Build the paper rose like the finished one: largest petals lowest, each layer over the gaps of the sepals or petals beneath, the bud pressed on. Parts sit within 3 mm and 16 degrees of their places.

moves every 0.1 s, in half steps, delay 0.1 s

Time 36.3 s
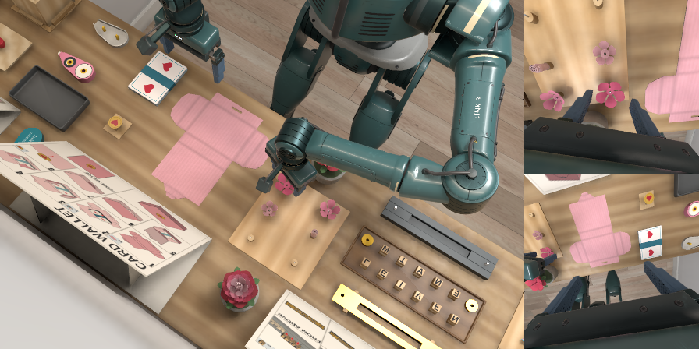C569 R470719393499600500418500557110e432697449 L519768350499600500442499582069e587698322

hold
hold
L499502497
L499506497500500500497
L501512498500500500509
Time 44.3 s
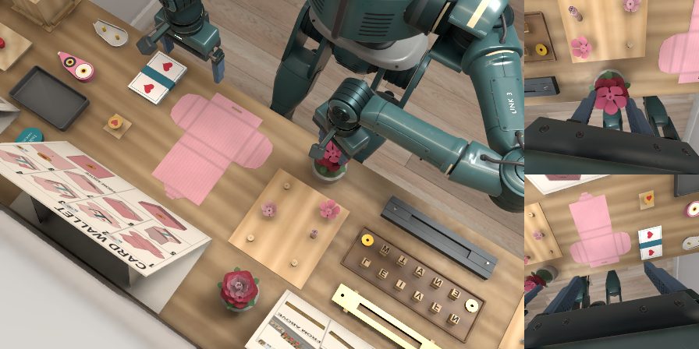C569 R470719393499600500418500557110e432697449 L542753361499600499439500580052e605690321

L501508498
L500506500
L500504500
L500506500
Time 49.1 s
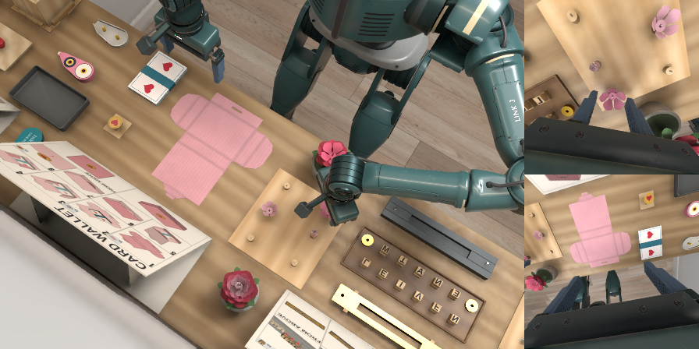C569 R470719393499600500418500557110e432697449 L542771333499600500471500596050e613699321

L500504500
hold
hold
L502500501
L502500501500500500497
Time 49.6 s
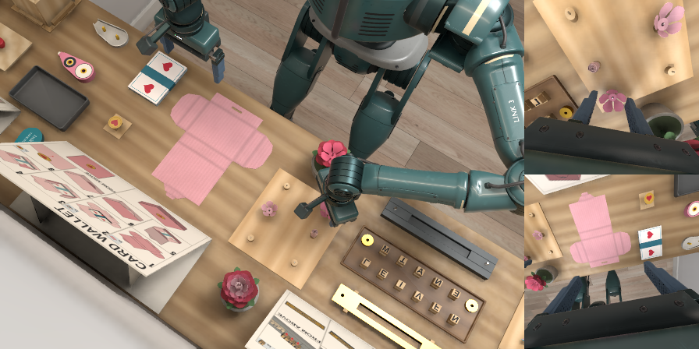C569 R470719393499600500418500557110e432697449 L542773333499600500471500596050e613700321

L502500501500500500509
L502500501500500500497
L500500500
hold
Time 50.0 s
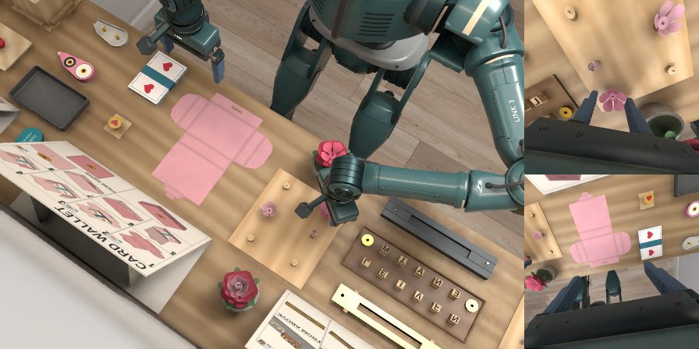C569 R470719393499600500418500557110e432697449 L542773333499600500471500596048e614700321

L500500500500500500497
hold
hold
L500500500500500500496
L500500500500500500509
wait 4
L500498500
L500496500
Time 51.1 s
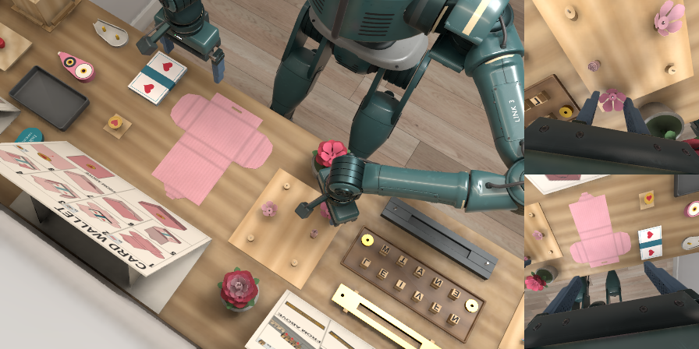C569 R470719393499600500418500557110e432697449 L542773333499600500471500596043e614700321

L500492500
L500488500
L500484500
L500482500
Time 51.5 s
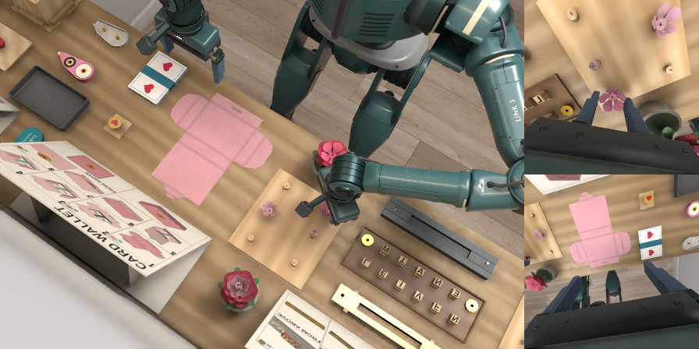C569 R470719393499600500418500557110e432697449 L542771333499600500471500596043e614699321

L499484502
L499486502
L500482500500498500500
L498476499
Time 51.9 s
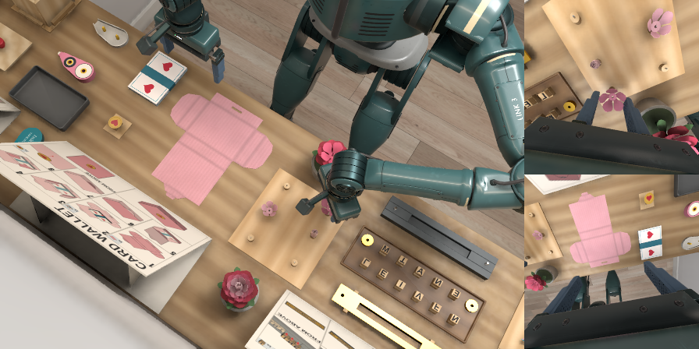C569 R470719393499600500418500557110e432697449 L542767334499600500471500596043e614698321

L499468502500496500500
L499462504500494500500
L500456506500492500500
L501454511501492498500
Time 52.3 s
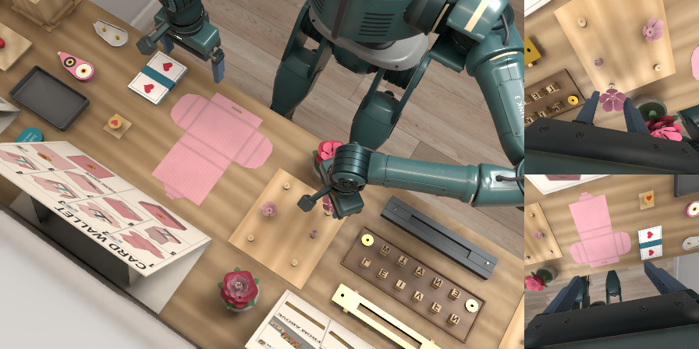C569 R470719393499600500418500557110e432697449 L542760334499600499468500595043e615695321

L503450518501488498500e499472502
L501446528500484500500
L504450539500482500500
L503458547500480500500
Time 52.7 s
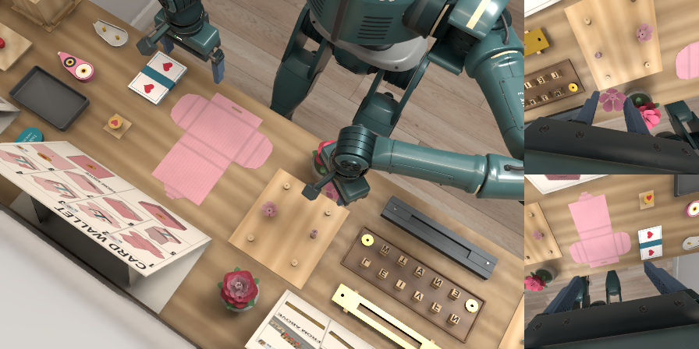C569 R470719393499600500418500557110e432699448 L542750338499600499459500591043e615690322

L504478552500480500500
L503490554502480501500
L501498553502480501500
L501500553500482500500
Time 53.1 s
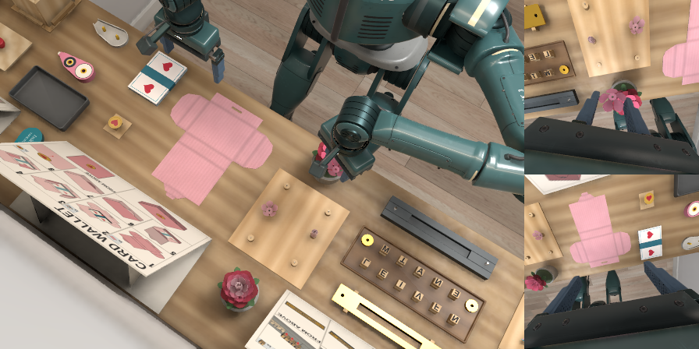C569 R470719393499600500418500557110e432698448 L543745349499600499446500584043e613687322

L502500549500486500500
L503500541
L503508528503496499500
L502516520
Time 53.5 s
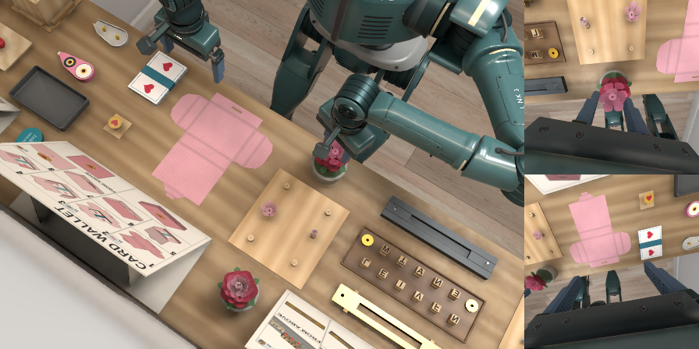C569 R470719393499600500418500557110e432698448 L543745359499600499439500580043e608686322

L499518508
L499512502
hold
hold
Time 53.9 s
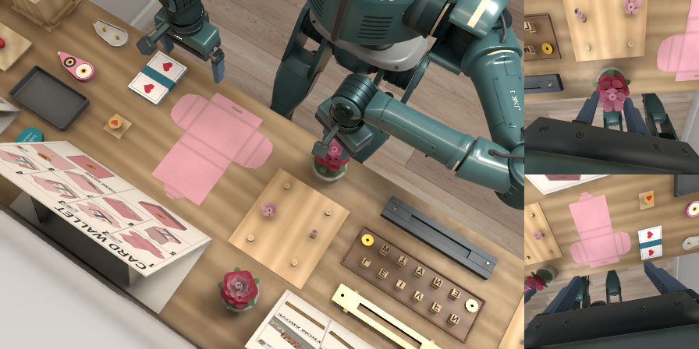C569 R470719393499600500418500557110e432698448 L543748360499600500439500579043e607687321

hold
L499502497
L499504496
L499506496
L501508498
L500508500
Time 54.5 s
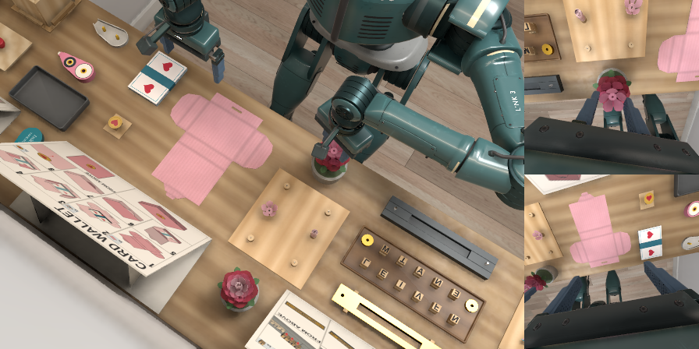C569 R470719393499600500418500557110e432698448 L543749360499600500439500579043e607688321

L500506500
L498506499
L500508500
L500510500
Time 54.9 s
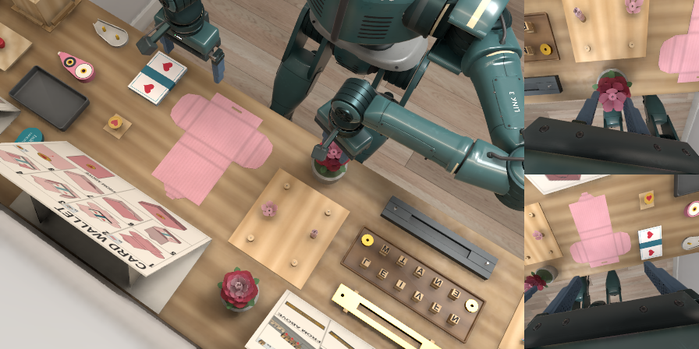C569 R470719393499600500418500557110e432698448 L543750360499600500439500579043e607689321

L501508498
hold
L500502500
hold
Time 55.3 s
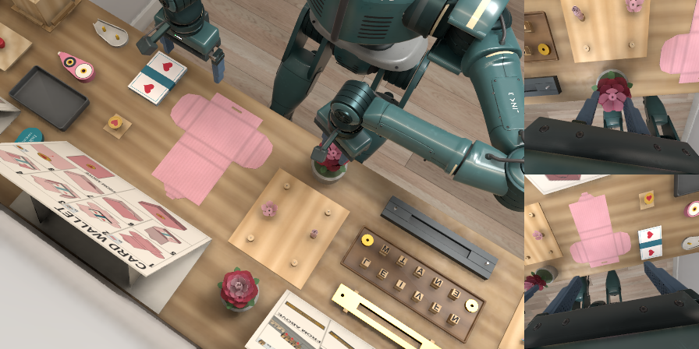C569 R470719393499600500418500557110e432698448 L543752360499600500439500579043e607690321

hold
L500502500
L502504501
L502506501
L500506500
L498506499
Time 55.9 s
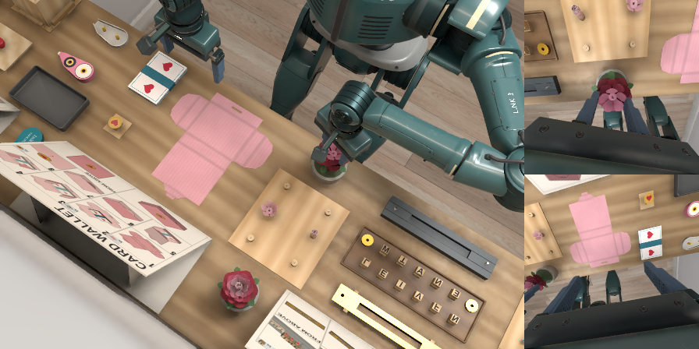C569 R470719393499600500418500557110e432698448 L543753360499600500439500579043e607690321

L498504499
hold
hold
L500500500499500502514
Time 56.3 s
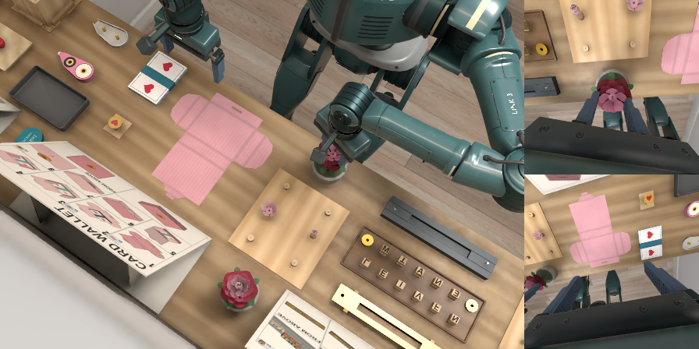C569 R470719393499600500418500557110e432698448 L543754360499600500439500579043e607691321

L500500500499500502507
hold
hold
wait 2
L500496500
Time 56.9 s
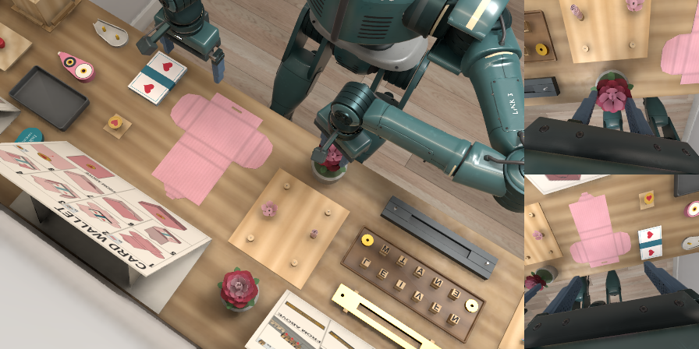C569 R470719393499600500418500557110e432698448 L543754360499600500439499579050e607691321

L500492500
L499484497
L499480497
L489478490501496498500
